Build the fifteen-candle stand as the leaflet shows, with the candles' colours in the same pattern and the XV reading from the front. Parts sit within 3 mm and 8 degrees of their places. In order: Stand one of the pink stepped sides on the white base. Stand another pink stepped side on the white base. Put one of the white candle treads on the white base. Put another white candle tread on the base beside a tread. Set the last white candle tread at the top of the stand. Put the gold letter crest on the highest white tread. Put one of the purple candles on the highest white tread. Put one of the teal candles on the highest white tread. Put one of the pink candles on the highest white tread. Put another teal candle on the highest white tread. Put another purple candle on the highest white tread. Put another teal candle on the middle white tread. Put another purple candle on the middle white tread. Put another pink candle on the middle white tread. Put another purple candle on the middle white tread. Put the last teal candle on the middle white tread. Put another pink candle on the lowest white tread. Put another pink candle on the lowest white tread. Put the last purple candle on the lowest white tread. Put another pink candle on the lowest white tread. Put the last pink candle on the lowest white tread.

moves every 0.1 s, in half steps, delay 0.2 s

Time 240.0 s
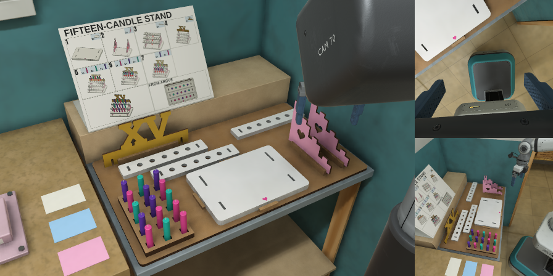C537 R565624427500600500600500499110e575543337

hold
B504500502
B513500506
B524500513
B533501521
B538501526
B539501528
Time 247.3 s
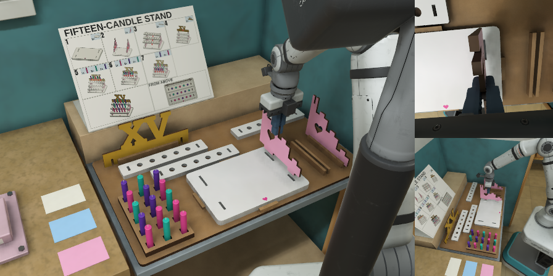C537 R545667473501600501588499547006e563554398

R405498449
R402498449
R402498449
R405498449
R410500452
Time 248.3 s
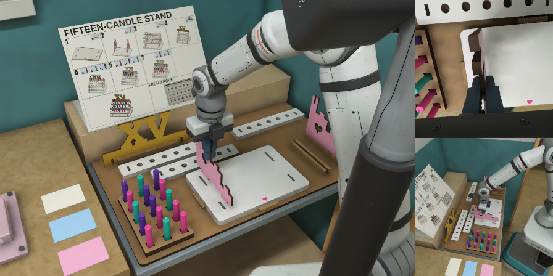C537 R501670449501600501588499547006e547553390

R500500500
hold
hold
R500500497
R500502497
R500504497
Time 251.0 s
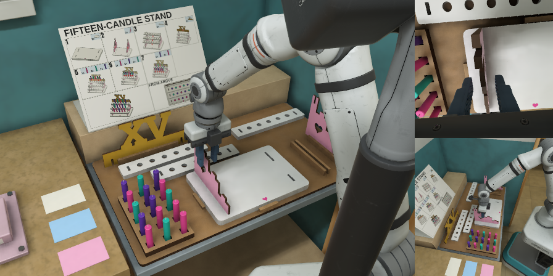C537 R500669449500600501588500547031e547554390

R536466519
R559482532
R580492542
R592498549
R596500553
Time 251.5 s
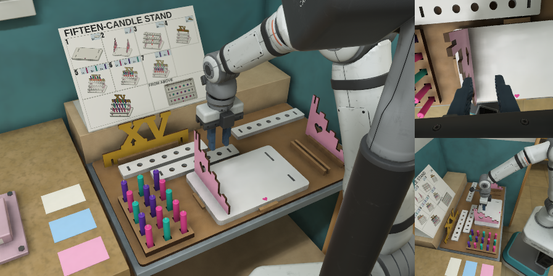C537 R512661455500600500588500547031e554551388

R596500553500500500500
R595500551
R596500550
R596500550
R596500553
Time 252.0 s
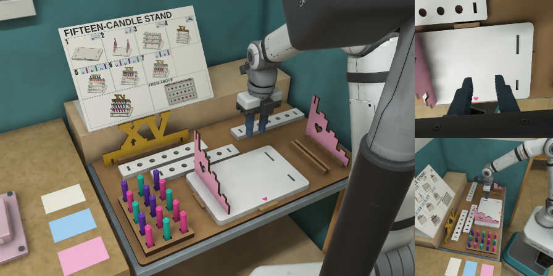C537 R536661468499600500588501547031e561551392

R596500553
R595500551
R596500550
R596500550
R595500551
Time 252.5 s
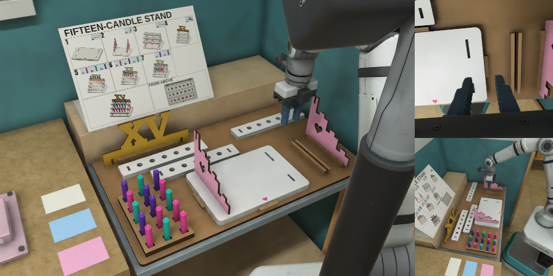C537 R564661483499600500588501547031e571555402

R593500550
R590504548
R574512539
R547522525
R523538513
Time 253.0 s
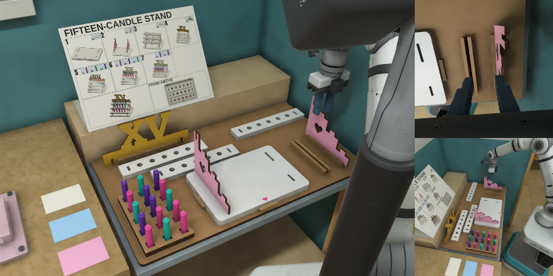C537 R587662495499600500588501547031e579560411

R508554506
R502562501
R500552500
R500534497
R500514500
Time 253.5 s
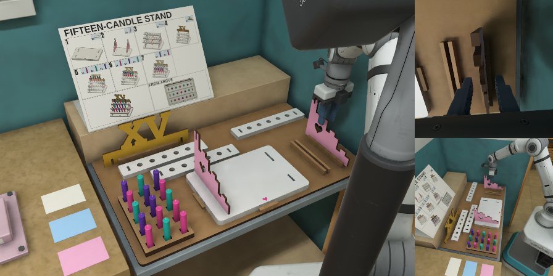C537 R592675498500600500588500547031e582566418

R500502500
hold
hold
R500500500500500500470
hold
hold
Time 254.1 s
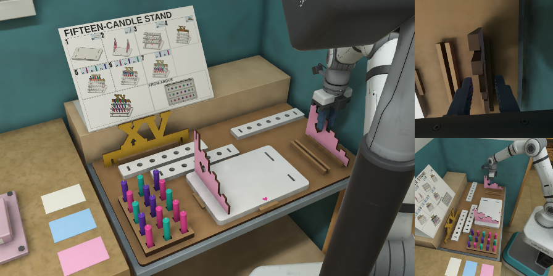C537 R592678498500600500588500547031e582567420

hold
hold
hold
hold
hold
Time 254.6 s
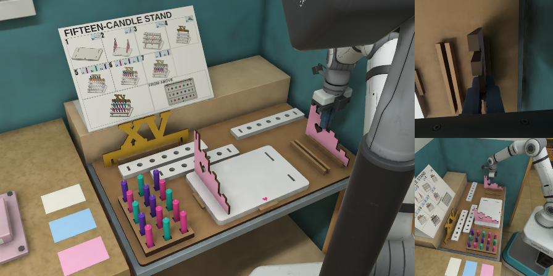C537 R592678498500600500588500547006e582568420

R500488500
R500468500
R495456496
R485460490
R465470479
R441482468
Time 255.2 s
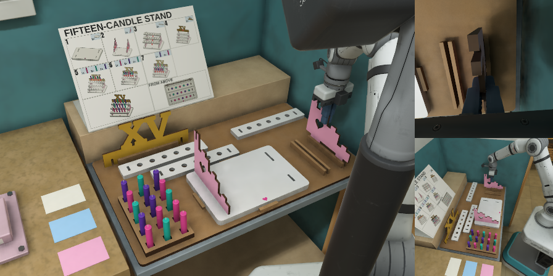C537 R591673498500600500588500547006e582565418

R423490458
R414494453
R410496452
R408496451
R413498452
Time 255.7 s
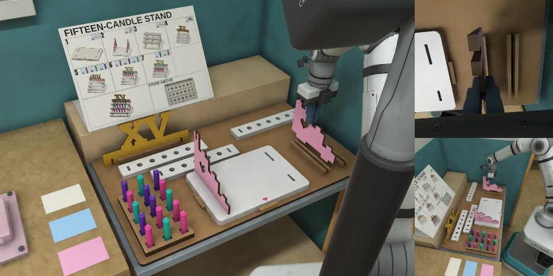C537 R575668489500600501588500547006e575559409

R420504456
R438512465
R462520480
R484520492
R497512497
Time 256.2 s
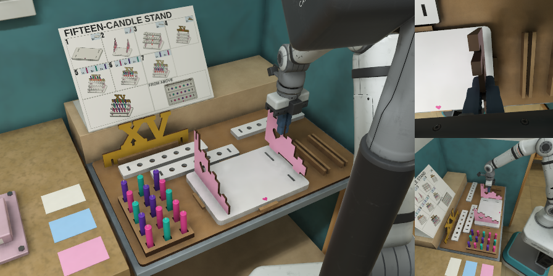C537 R552669477500600501588500547006e566555402

R500502500
hold
hold
R500504500
R503508500
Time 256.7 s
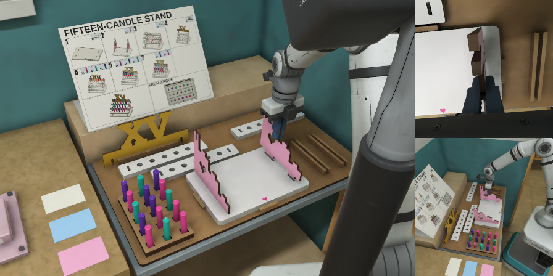C537 R551672476500600500588500547006e565556402

R502510501
R500508500
R500508500
R500510500
R500512500
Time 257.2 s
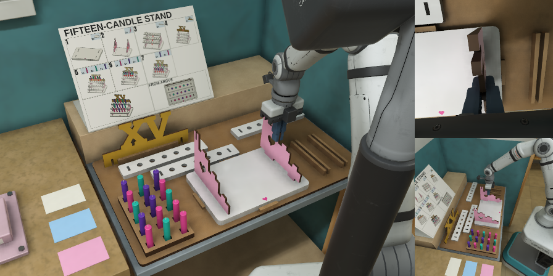C537 R551674476500600500588500547006e565556404

R500510500
R501506498
hold
hold
R500500500500500500540
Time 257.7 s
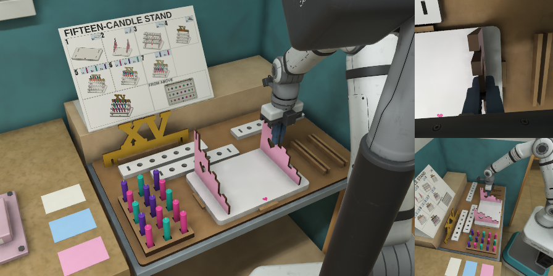C537 R551676476500600500588500547006e565557405

R500498500500500500540
R500498500500500500540
R500494500500500500540
R500474500500500500540
R501454498500500500536
R501442498502496501500
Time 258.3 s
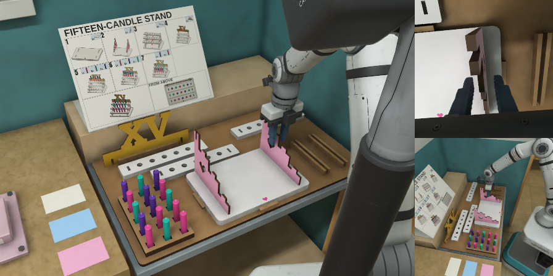C537 R551675476500600500588500547037e565556404

R502440504500488500500
R509452518500478500500
R516472531500468500500
R520492539500464500500
R521502543501464498500
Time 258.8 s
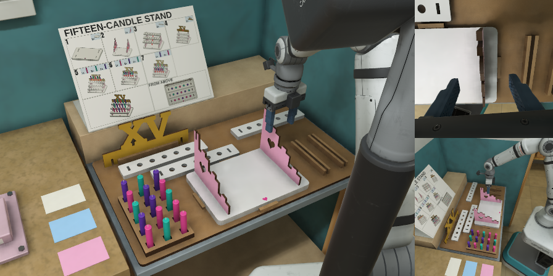C537 R552662478499600501583500555068e567554399

R523510545501464498500
R522514546500464500500
R517516545500464500500
R516516544501464498500
R513516544501462498500
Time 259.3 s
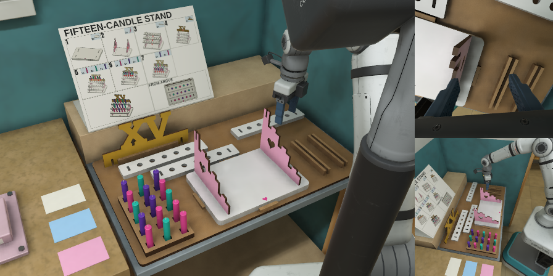C537 R558663489499600500560500580068e568558407

R511518547500462500500
R506518549500464500500
R502518548501464498500
R498516547503464500500
R492516548502464501500
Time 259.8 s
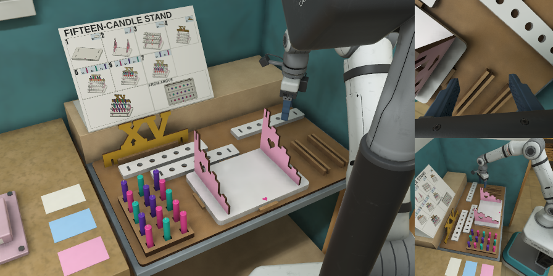C537 R561667502500600500529500596068e569566418

R491516546500464500500
R488518547501464498500
R486520545503464500500
R487522544502464501500
R489526542500464500500
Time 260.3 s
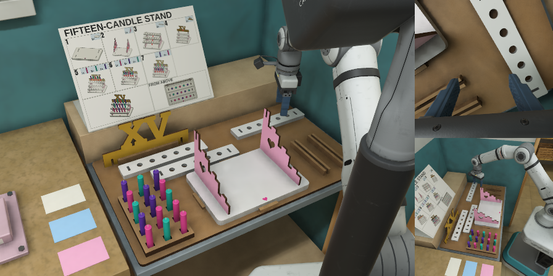C537 R559672515500600500494500600068e567576429

R488532537500464500500
R490538528501464498500
R495538519503466500500
R498524509502480501500
R500508503
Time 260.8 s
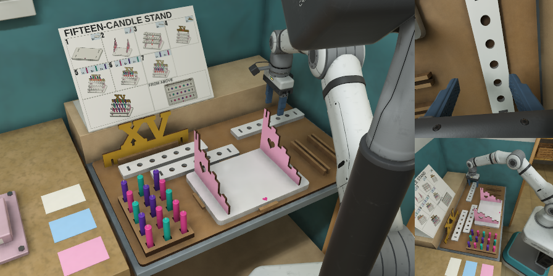C537 R556680525500600500461500592068e565588438

R500500500500500500500
hold
R500502500
R496516505
R491534511
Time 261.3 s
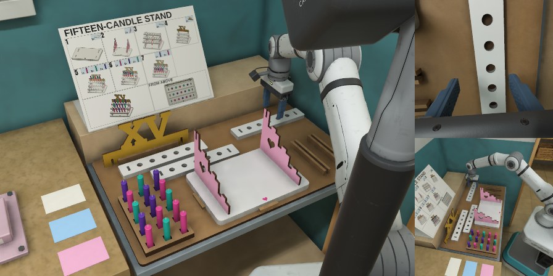C537 R555684526500600500453500588068e565590439

R491548514
R494552511
R498546506501500498500
R499536502
R500518500
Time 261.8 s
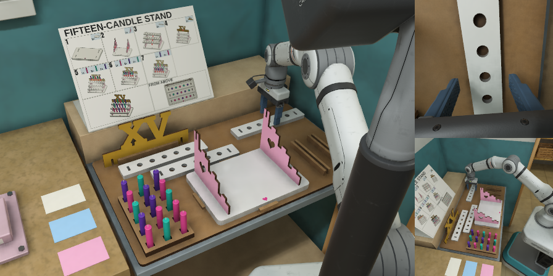C537 R554693529500600500453500588068e564597443

R500506500
hold
hold
R501498498500500500460
R501498498500500500460
R500500500500500500460
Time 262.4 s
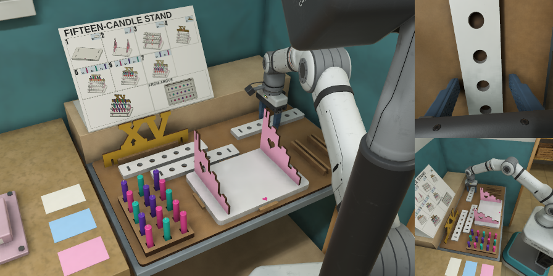C537 R553698529500600501453500588068e564600444

R500500500500500500460
R500500500500500500460
R500498500500500500460
R500494500500500500490
R498476499500500500490
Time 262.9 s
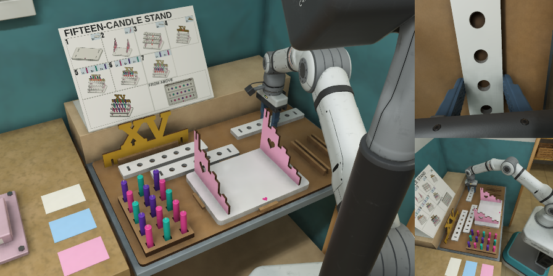C537 R554698529500600501453500588050e564600444

R500450497500500500490
R501420498
R501400498
R500392497
R500390497
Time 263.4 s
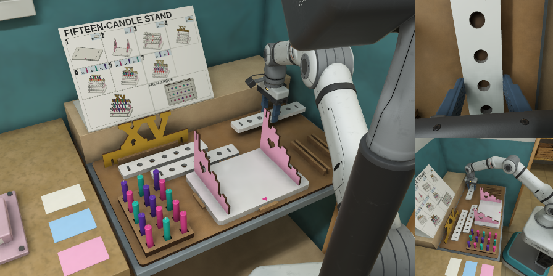C537 R554688529500600501453500588049e564595442

R499390494
R497392487
R494408467
R489430444
R485456421
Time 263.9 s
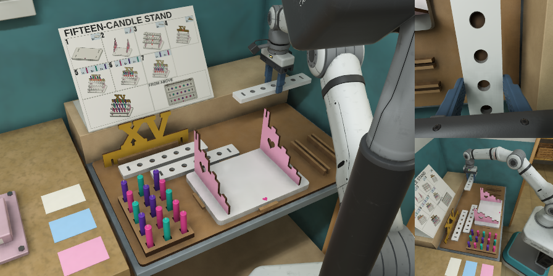C537 R553659528500600501453500588049e565585435

R480480404
R478498394
R479508393
R479512393
R479512393
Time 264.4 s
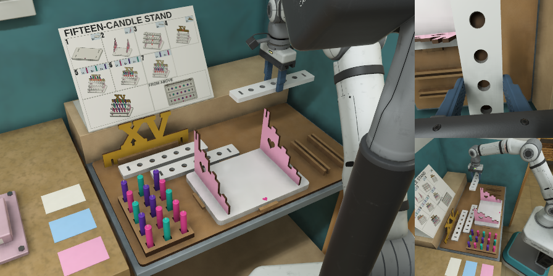C537 R549649506501600501453499588049e564565416

R479510393
R479510393
R479512393
R479512393
R478516394
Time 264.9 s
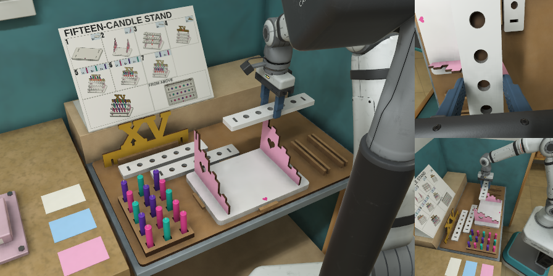C537 R543652477501600501453499588049e564552395

R480524398
R482544411
R485564426
R491582451
R494590472
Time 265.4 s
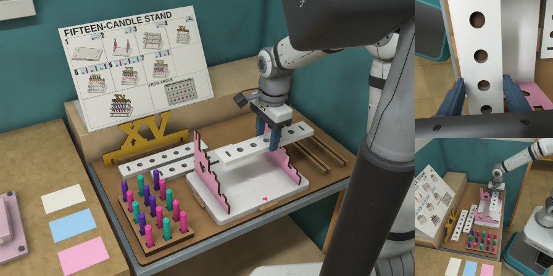C537 R538659449501600501453500588049e566546377

R498580490
R500558497
R500528500
R500508500
hold
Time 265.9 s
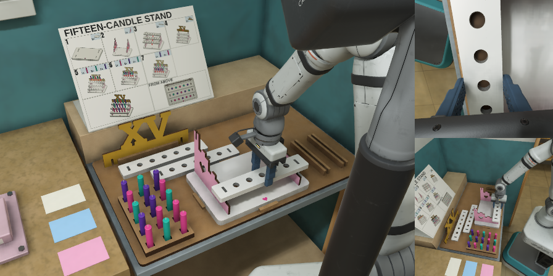C537 R537680441501600500453500588049e561549386

hold
R500500503502500501500
R500502503502500504500
hold
R500502500
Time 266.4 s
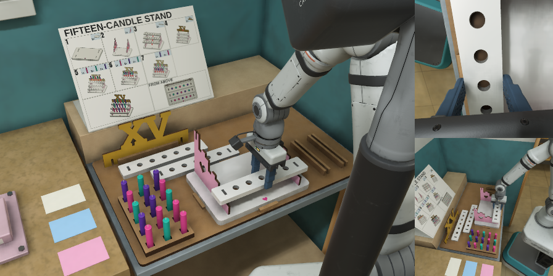C537 R536682442500600501453499588049e560550387

R500506500
R500508500
R500508500
R500510500
R500512500
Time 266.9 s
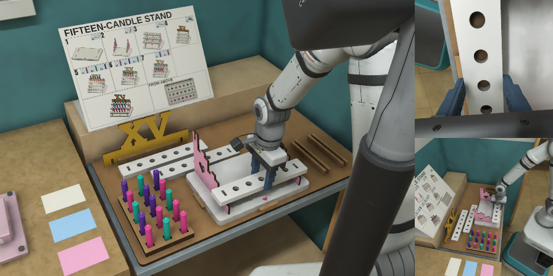C537 R536683442499600501453498588049e560550389

R500512500
R500508500
hold
hold
R500506500502500501514
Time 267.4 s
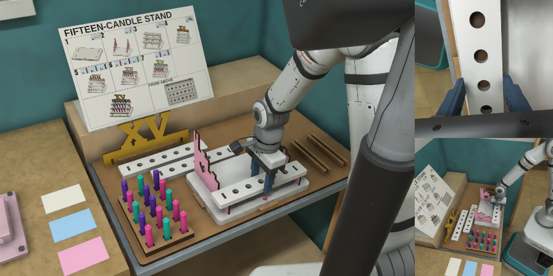C537 R537685442499600501453499588049e559551391

R500506500502500501509
hold
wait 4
R500504500
R500486500
R500464500
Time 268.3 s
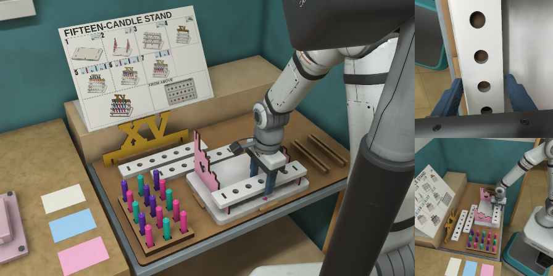C537 R537686442499600501453499588058e559551391

R497440500
R490418502
R474408510
R454412519
R432430527
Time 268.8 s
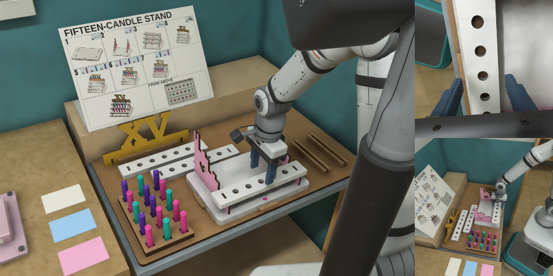C537 R536674442499600502453498588058e563548382

R418448534497500500500
R409462539
R405472541
R403476540
R403474540
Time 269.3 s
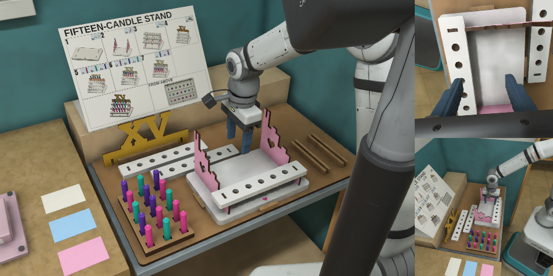C537 R517657450499600501453499588058e559548381

R405476541
R405482541500502500500
R411498536
R424520531
R444548524
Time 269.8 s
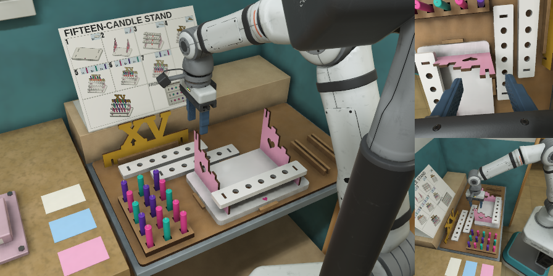C537 R491650461500600501453499588058e545555393

R463576517
R480596509
R492602504
R499596502
R500580500
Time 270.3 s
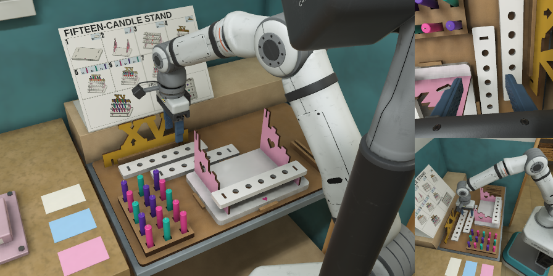C537 R477666467500600501454499589058e533566403

R500554500
R500522500
hold
hold
hold
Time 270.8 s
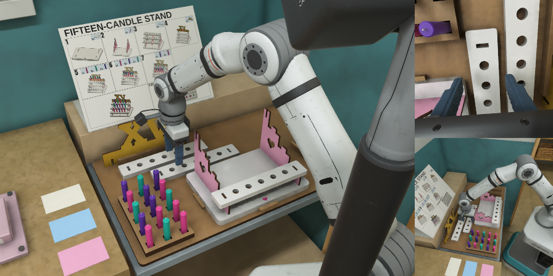C537 R477684467500600501454499589058e528572408

R500518500
R501536498
R500550500498500499500
R498552499
R498546499
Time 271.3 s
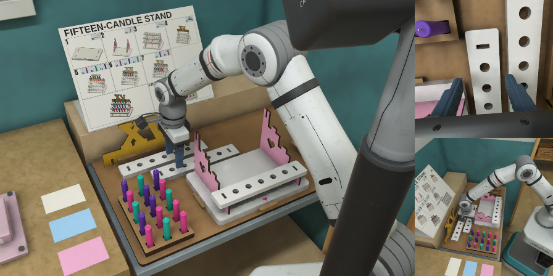C537 R477688467499600501454499589058e527574409

R501534498
R500516500
R500506500
hold
hold
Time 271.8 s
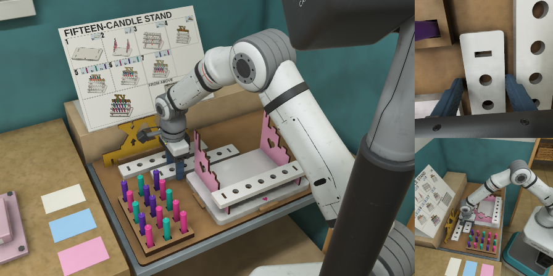C537 R477698466500600500454500589058e524579412

R500498500500500500460
R500498500500500500460
R500498500500500500460
R500500500500500500460
R500496500500500500490
R500478500500500500490
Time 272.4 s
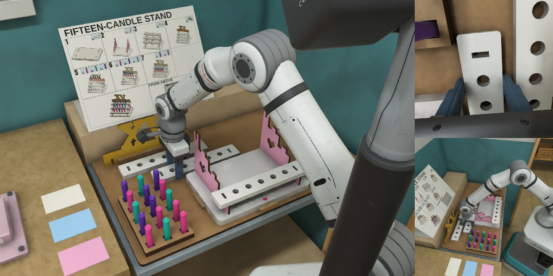C537 R477698466500600500453500589050e524579412

R500452500500500500490
R501424498
R501404498
R501394498
R501394498
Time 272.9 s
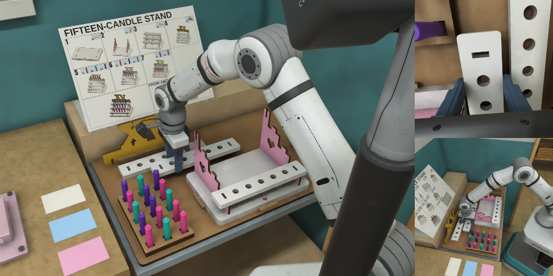C537 R476689466500600500454500589049e527574409

R504394498
R509396495
R524410486
R540432476500498500500
R560462464
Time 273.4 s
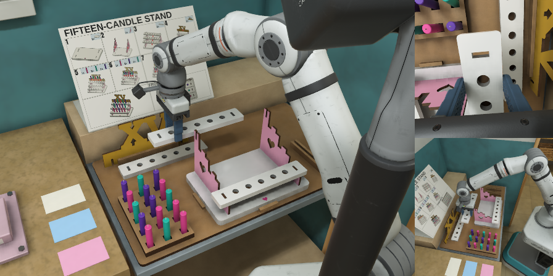C537 R478658466500600500454500589049e536562399

R575486455
R584508450
R589520448
R587534450
R582544453
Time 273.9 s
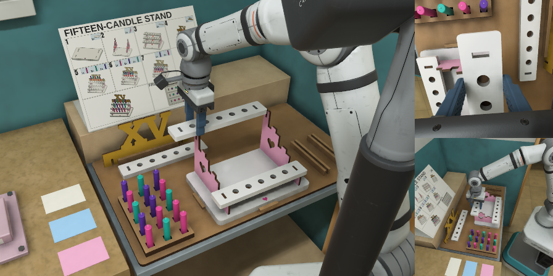C537 R494651456499600500453499588049e548553389

R564558462501500498500
R544566474
R523562488
R508552496
R503530500
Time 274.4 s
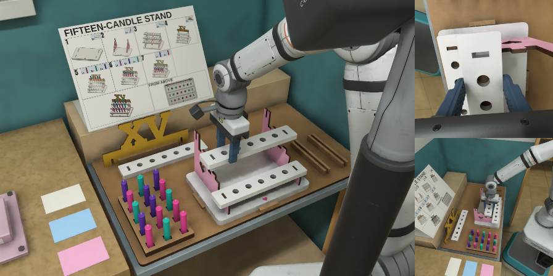C537 R514667445499600500453499588049e555550384

R500508500
hold
hold
R497500503
R497502503
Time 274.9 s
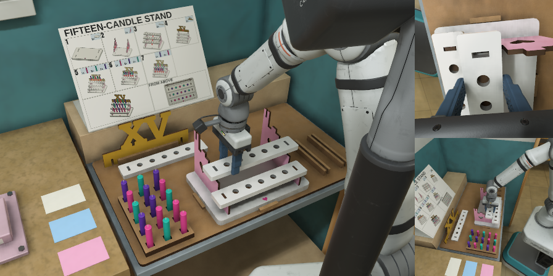C537 R515672445499600501453499588049e554551386

R497502503
R499502502
R500504500
R501508498
R500508500
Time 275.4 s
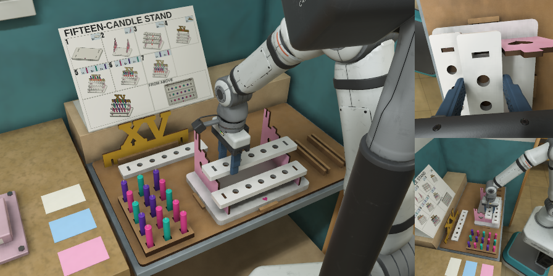C537 R514673445499600501453499588049e553551387

R500510500
R501514498
R500514500
hold
hold
